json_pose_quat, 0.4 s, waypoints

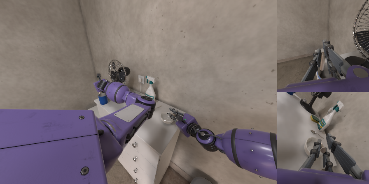R 603 206 116, 52 81 -27, 79 -34 51, 13. L 428 839 195, 25 91 -34, 96 -20 18, 13. Camera 101 61 547, 65 58 -49, 67 -74 0
{"right": {"position": [0.603, 0.206, 0.116], "rotation": [0.132, -0.570, -0.558, -0.588], "gripper": 0.013}, "left": {"position": [0.428, 0.839, 0.195], "rotation": [0.305, -0.598, -0.556, -0.489], "gripper": 0.013}}

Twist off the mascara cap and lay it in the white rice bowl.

{"right": {"position": [0.607, 0.212, 0.098], "rotation": [0.132, -0.566, -0.564, -0.587], "gripper": 0.007}, "left": {"position": [0.427, 0.840, 0.156], "rotation": [0.305, -0.599, -0.557, -0.489], "gripper": 0.007}}
